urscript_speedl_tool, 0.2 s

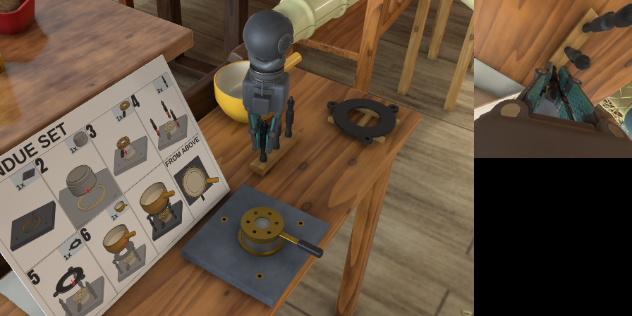R 54 690 839, 0 100 0, 97 0 -24, 14. Camera 770, 0 66 75, 100 0 0

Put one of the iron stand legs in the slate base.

speedl(in_tool([0.002, -0.006, -0.084, 0.00, 0.00, 0.00]), a=5)
rq_move(255)
